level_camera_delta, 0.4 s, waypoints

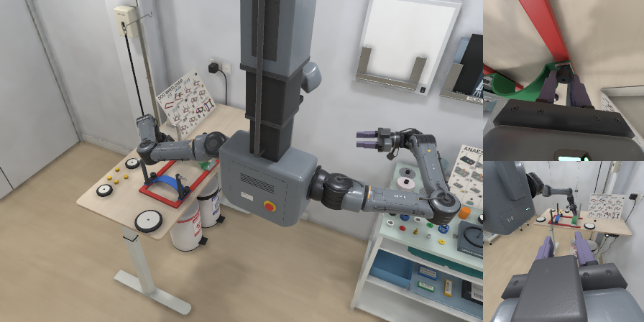R 490 924 1190, -97 14 22, 19 -17 97, 44. L -380 1293 1558, 43 86 26, -52 0 85, 29. Base. Camera 2228, 0 66 75, 100 1 0

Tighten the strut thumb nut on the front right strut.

R501500500 L501501500500563501515 B500500500
